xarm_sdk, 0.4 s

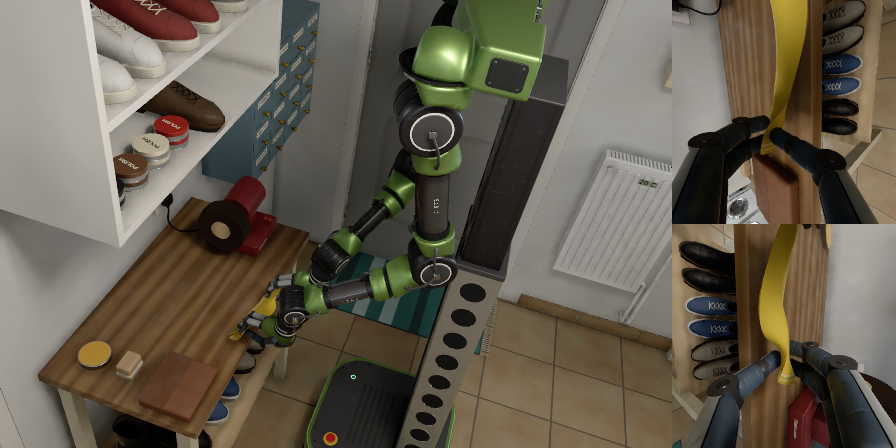R 398 116 65, 83 18 -53, 52 11 85, 0, tips 0 -10 146, 12 9 147, -12 7 147. L 399 271 62, 75 -16 -64, -63 14 -77, 0, tips 0 -7 141, 12 -24 146, -12 -22 146. Camera -7 1241 1358, 17 -75 -65, -94 -31 11
right.set_servo_cartesian([397.9, 116.4, 65.0, 121.8, 0.0, 102.3])
right.set_gripper_position(2)
right.move_thumb(0.0, -9.5, 145.6)
right.move_index(11.5, 9.0, 146.6)
right.move_middle(-11.5, 6.7, 147.3)
left.set_servo_cartesian([399.2, 270.6, 61.9, -129.9, 0.1, -102.5])
left.set_gripper_position(0)
left.move_thumb(0.0, -6.7, 140.8)
left.move_index(11.5, -23.7, 145.6)
left.move_middle(-11.5, -22.3, 145.6)

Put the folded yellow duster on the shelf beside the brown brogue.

right.set_servo_cartesian([406.4, 111.5, 85.1, 121.9, 0.1, 101.9])
right.set_gripper_position(0)
right.move_thumb(0.0, 19.9, 127.4)
right.move_index(11.5, -15.3, 134.0)
right.move_middle(-11.5, -18.0, 133.3)
left.set_servo_cartesian([407.4, 265.8, 81.1, -128.9, 0.1, -102.5])
left.move_thumb(0.0, -10.8, 138.5)
left.move_index(11.5, -18.0, 143.8)
left.move_middle(-11.5, -15.5, 143.5)
